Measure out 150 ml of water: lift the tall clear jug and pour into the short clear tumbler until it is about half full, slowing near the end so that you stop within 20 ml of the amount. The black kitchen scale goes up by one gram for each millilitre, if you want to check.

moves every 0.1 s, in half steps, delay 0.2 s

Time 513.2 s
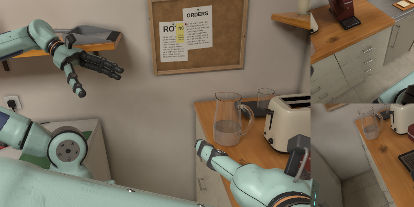C526 R538574336510537592592533477153t500408677i515590678m485590678e449517264 L451565435576551460453500412152t500592677i515409678m485409678e341550398

hold
L504500500t500496500i500504500m500504500
L513498499496500499500t500493500i500508500m500508500
L529496496493500495500t500490500i500510500m500510500
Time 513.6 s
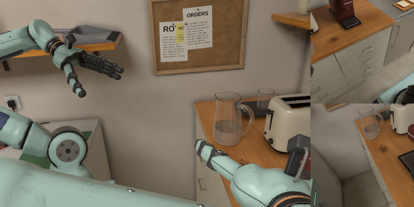C526 R538574336510537592592533477153t500408677i515590678m485590678e449517264 L451565435576551460453500412152t500591677i515411678m485411678e341549398

L545494493490500492500t500494500i500499500m500499500
L565494492488502491500t500492503i500506502m500506502
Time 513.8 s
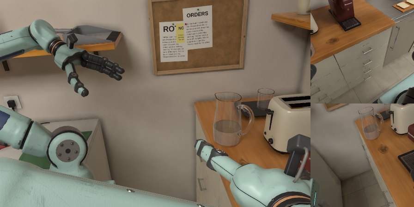C526 R538574336510537592592533477153t500408677i515590678m485590678e449517264 L454565435576549458453498412144t500585677i515418678m485418678e342548400

L584494491487502489500t500502500i500502500m500502500
L597496491484502486500t500500499
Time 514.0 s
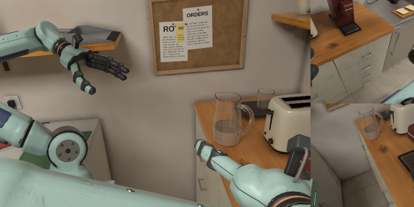C526 R538574335510537592592533477153t500408677i515590678m485590678e448517264 L461564434577545456452496412142t500581678i515417679m485417679e344544403

L600496495485502484500t500500498i500501498m500501498
L601494497485502482500t500497499i500502499m500502499
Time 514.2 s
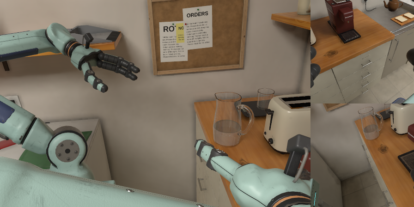C526 R538574336510537592592533477153t500408677i515590678m485590678e448517264 L471563433579539452451493413138t500582678i515421679m485421679e349539409

L601492499487500478500t500488503i500509502m500509502
L601494503487498478500t500499500i500501500m500501500e554468580
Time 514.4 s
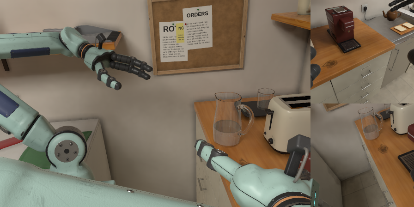C526 R538574336510537592592533477153t500408677i515590678m485590678e448517264 L482562432580532449449491415135t500580677i515422678m485422678e354534417

L600494507487496478500t500497501i500504501m500504501e561470582
L600496512487494478500t500505498i500497499m500497499e567474585
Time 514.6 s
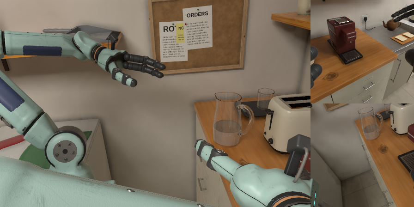C526 R538574336510537592592533477153t500408677i515590678m485590678e448517264 L493561432582523447448491415126t500574678i515426679m485426679e360531426

L601500516489492479500e574478581
L601506516491490479500e585478574
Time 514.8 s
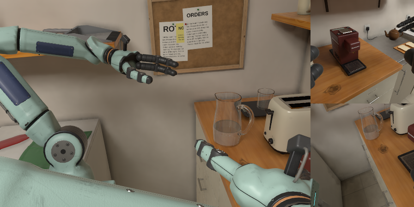C526 R538574336510537592592533477153t500408677i515590678m485590678e448517264 L504561433584514447448491415128t500576678i515425679m485425679e368527436

L601510514493488478500e597476562
L600516514497486480500
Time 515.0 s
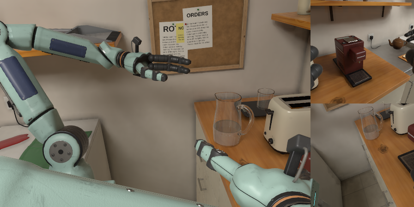C526 R538574336510537592592533477153t500408677i515590678m485590678e448517264 L515561435586507449449492414132t500579677i515424678m485424678e377525444

L598522513501484481500
L593522509501482481500
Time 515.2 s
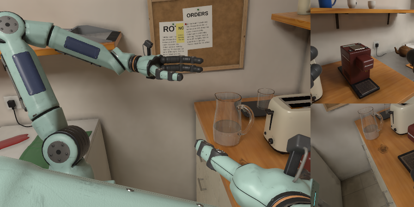C526 R538574336510537592592533477153t500408677i515590678m485590678e448517264 L526562436588500452452494412133t500579676i515423678m485423678e389522450

L588524505503480480500
L582526503503478480500
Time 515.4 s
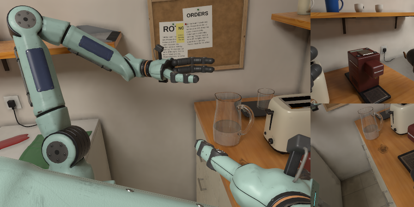C526 R538574336510537592592533477153t500408677i515590678m485590678e448517264 L537565437590494457457498410133t500579676i515423678m485423678e402519452

L578528501505478481500
L577530501505476481500
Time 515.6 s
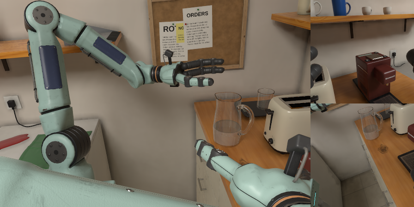C526 R538574336510537592592533477153t500408677i515590678m485590678e448517264 L546567438592488463463502407133t500579676i515423678m485423678e416517451

L572532497503472482500
L565538492502472484500
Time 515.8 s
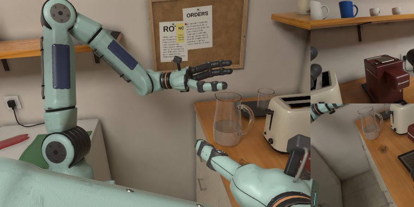C526 R538574336510537592592533477153t500408677i515590678m485590678e448517264 L554570438594483470471506405133t500579676i515423678m485423678e431516449

L557542489501470485500
L551548489499468485500
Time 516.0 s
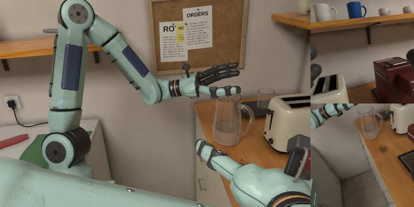C526 R538574336510537592592533477153t500408677i515590678m485590678e448517264 L561574437595478479481508402133t500579676i515423678m485423678e444517446

L542554484499466487500
L532560482497464490500
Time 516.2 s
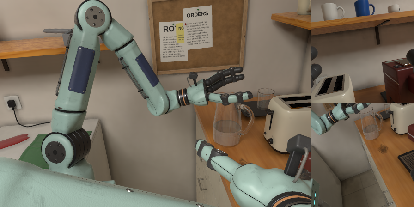C526 R538574336510537592592533477153t500408677i515590678m485590678e448517264 L567579436596473490492509401133t500579676i515423678m485423678e458520441

L517562483495462492500
L504564484494462493500
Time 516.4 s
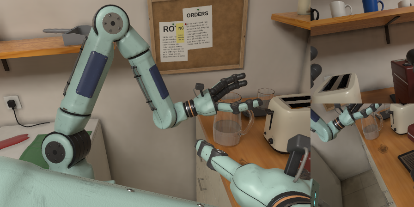C526 R538574336510537592592533477153t500408677i515590678m485590678e448517264 L571586435595469502505509401133t500579676i515423678m485423678e471524435

L490566488495464496500
L477564494494464498500
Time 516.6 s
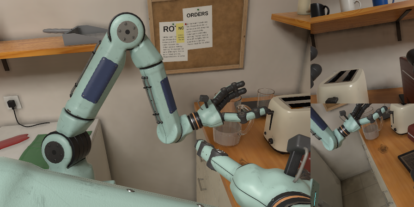C526 R538574336510537592592533477153t500408677i515590678m485590678e448517264 L571593434593468516519506402133t500579676i515423678m485423678e482530427

L464562504494464498500
L457558514497464497500
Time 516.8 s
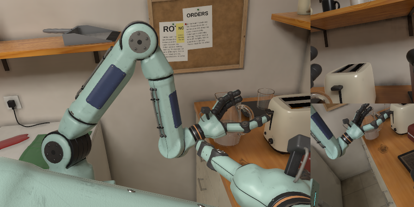C526 R538574336510537592592533477153t500408677i515590678m485590678e448517264 L569600433590468528531505405133t500579676i515423678m485423678e490535419

L449552528501466498500
L445546544501466498500
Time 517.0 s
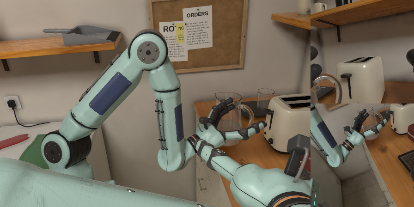C526 R538574336510537592592533477153t500408677i515590678m485590678e448517264 L564606435586467540543503410133t500579676i515423678m485423678e496541412

L445542561500468500500
L451540574500472500500
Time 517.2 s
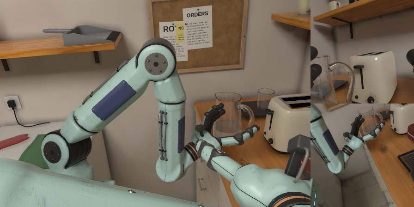C526 R538574335510537592592533477153t500408677i515590678m485590678e448517264 L558611439580467549554504416133t500579676i515423678m485423678e500546407

L462536580498478499500
L473530578496484499500
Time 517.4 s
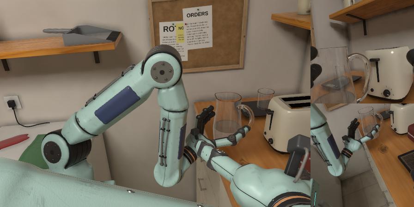C526 R538574335510537592592533477153t500408677i515590678m485590678e448517264 L553616447575467557562504422133t500579676i515423678m485423678e503550407

L483524568494488500500
L492518555494494500500
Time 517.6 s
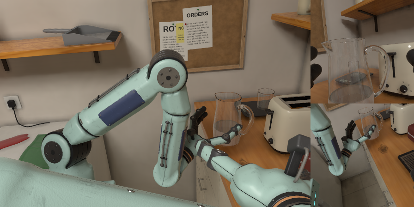C526 R538574336510537592592533477153t500408677i515590678m485590678e448517264 L549619456571467562566503425133t500579676i515423678m485423678e506553410

L499512538496496499500
L500506523496498499500
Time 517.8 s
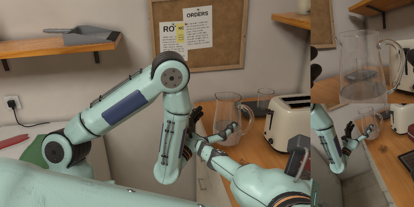C526 R538574336510537592592533477153t500408677i515590678m485590678e448517264 L548621462570469565568501427133t500579676i515423678m485423678e506555415

L500504511
hold
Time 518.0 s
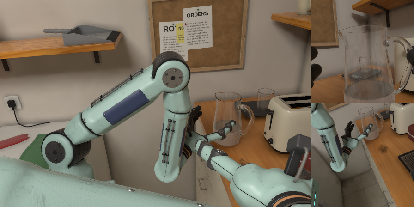C526 R538574336510537592592533477153t500408677i515590678m485590678e448517264 L549622465569469566569500428133t500579676i515423678m485423678e507555418

L500500500
hold
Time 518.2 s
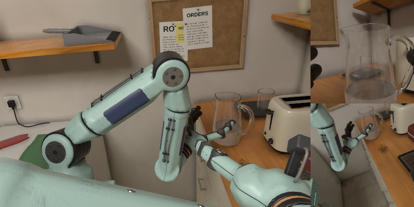C526 R538574336510537592592533477153t500408677i515590678m485590678e448517264 L548623465569469566569500428133t500579676i515423678m485423678e507555418

hold
L504504501
L511512504503500499500
L523522513506502496500
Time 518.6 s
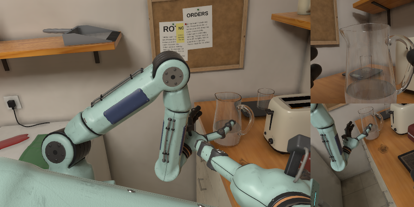C526 R538574336510537592592533477153t500408677i515590678m485590678e448517264 L548623465569469566569500428133t500579676i515423678m485423678e507555418

L537532522507502492500
L547534535507504492500
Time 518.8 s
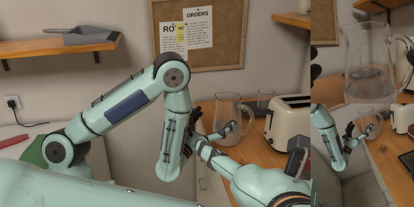C526 R538574336510537592592533477153t500408677i515590678m485590678e448517264 L550624466569468565569500427133t500579676i515423678m485423678e509559418

L552530543507506492500e522552534
L545518540504504495500e511534540
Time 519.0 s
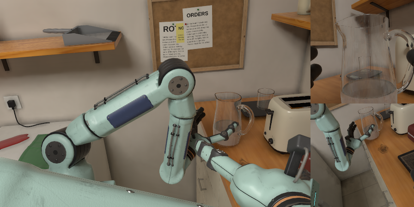C526 R538574335510537592592533477153t500408677i515590678m485590678e448517264 L555628469568464564568500427133t500579676i515423678m485423678e513566418

L532508529501502498500t500496500i500501500m500501500e501514530
L520502516t500493500i500504500m500504500e498502523
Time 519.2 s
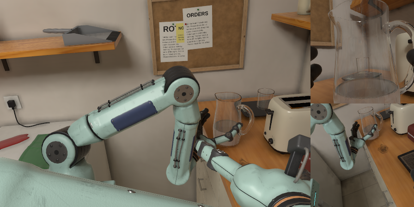C526 R538574336510537592592533477153t500408677i515590678m485590678e448517264 L560631474568460561567500426133t500579676i515423678m485423678e514571423

L512500509t500490500i500508500m500508500e496498518
Lt500490500i500510500m500510500e497498509
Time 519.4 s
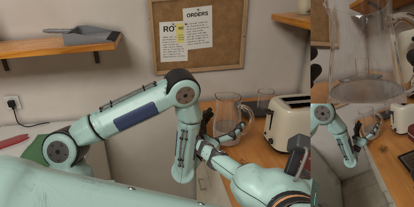C526 R538574336510537592592533477153t500408677i515590678m485590678e448517264 L563631477568459561567500425131t500577676i515424678m485424678e514571425

L501500503t500492500i500511500m500511500
Lt500495500i500511500m500511500
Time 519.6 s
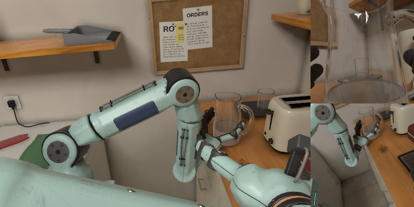C526 R538574336510537592592533477153t500408677i515590678m485590678e448517264 L564631477568459561566500425119t500571676i515429678m485429678e514571426

Lt500503501i500511500m500511500
Lt500508500i500511500m500511500
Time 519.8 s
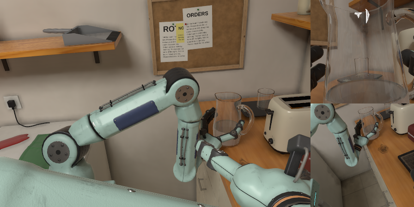C526 R538574336510537592592533477153t500408677i515590678m485590678e448517264 L565631477568460561566500425108t500566676i515435678m485435678e514571426

Lt500500501i500501500m500502500
Lt500484500i500509500m500510500
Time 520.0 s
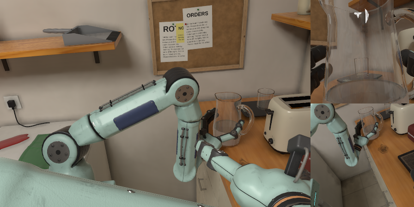C526 R538574336510537592592533477153t500408677i515590678m485590678e448517264 L564631478568460561566500425105t500568677i515441678m485440678e514571426

Lt500469499i500518499m500519499
L501500498t500466498i500525498m500526498
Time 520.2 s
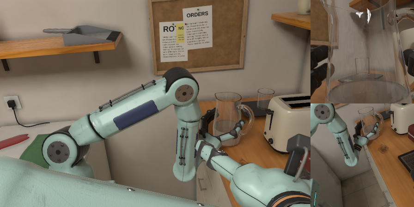C526 R538574336510537592592533477153t500408677i515590678m485590678e449517264 L564631478568460561566500425105t500570677i515443678m485441678e514571426

Li500526498
Lt500464496i500530496m500531496
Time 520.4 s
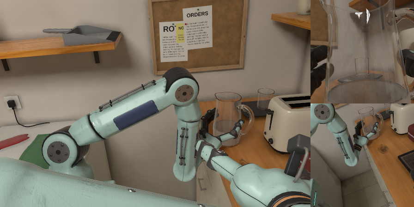C526 R538574336510537592592533477153t500408677i515590678m485590678e448517264 L565631478568460561566500425100t500565677i515443678m485441678e514571426

L501494498
L501486498m500530497
L499474497
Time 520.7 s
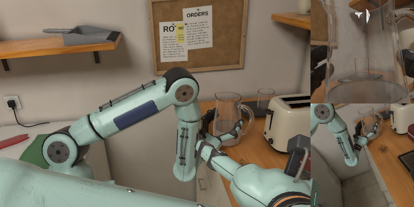C526 R538574336510537592592533477153t500408677i515590678m485590678e448517264 L565631478568460561566500425100t500565677i515443678m485442678e513571426

L498458499501500498500
L499454502
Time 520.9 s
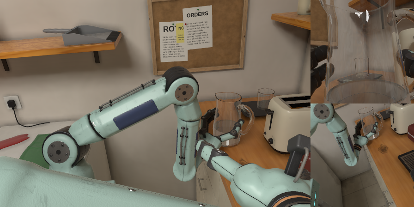C526 R538575336510537592592533477153t500408677i515590678m485590678e448517264 L565631477569460561566500425100t500565676i515444678m485442678e513570426

L500458504
L501472503
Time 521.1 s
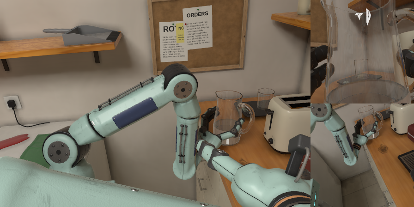C526 R538574336510537592592533477153t500408677i515590678m485590678e448517264 L565628477569460561566500425100t500566676i515444678m485442678e512567427

hold
hold
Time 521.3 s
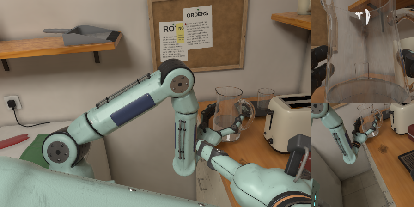C526 R538574336510537592592533477153t500408677i515590678m485590678e448517264 L565624477569460561566500425100t500566676i515444678m485442678e510563428

hold
hold
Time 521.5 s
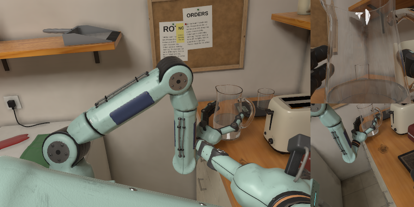C526 R538574336510537592592533477153t500408677i515590678m485590678e448517264 L565623477569460561566500425100t500565676i515444678m485442678e509562428

hold
L498490499
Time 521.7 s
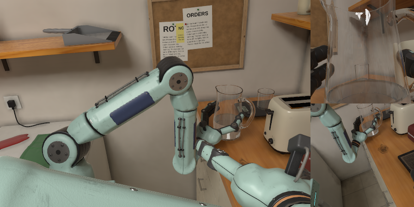C526 R538574336510537592592533477153t500408677i515590678m485590678e448517264 L565623478569460561566500425100t500565676i515444678m485442678e509562428

hold
hold
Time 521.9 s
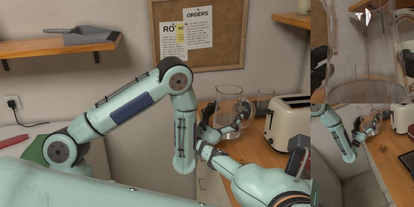C526 R538574336510537592592533477153t500408677i515590678m485590678e448517264 L565623477569460561566500425100t500565676i515444678m485442678e509562428

L500494500499500497500
hold
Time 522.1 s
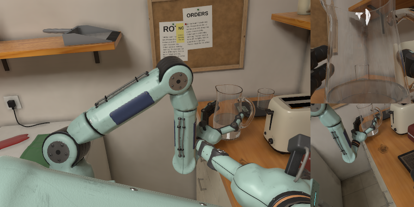C526 R538574336510537592592533477153t500408677i515590678m485590678e448517264 L565622477569460561566500425100t500565676i515444678m485442678e509562428

hold
L500488500501502498500
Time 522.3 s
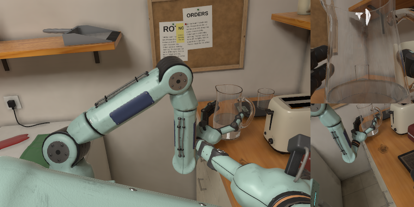C526 R538574336510537592592533477153t500408677i515590678m485590678e448517264 L565622477569460561566500425100t500565676i515444678m485442678e509562428

L499482502501504498500
L502474505501510498500
